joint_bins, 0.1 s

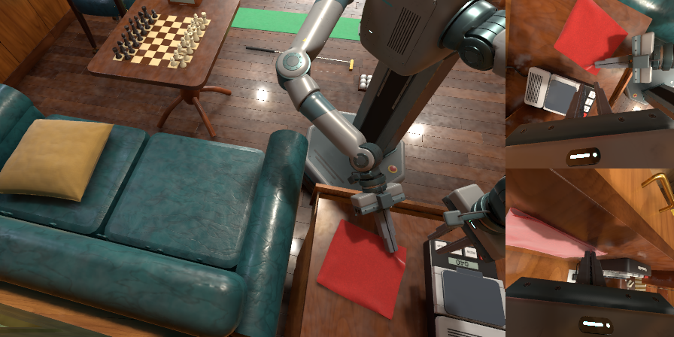R joints 72 -20 -100 74 -139 31 -140, 486 485 799, 19 82 -54, -97 23 0, 2. L joints -21 105 23 111 103 -85 11, 464 533 949, 0 0 -100, -26 -97 0, 22. Torso joints 607. Camera 885 471 1604, -22 -44 -87, -85 52 -5

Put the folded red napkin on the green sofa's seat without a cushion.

128 128 128 128 128 128 128 0 128 128 128 128 128 128 128 43 128
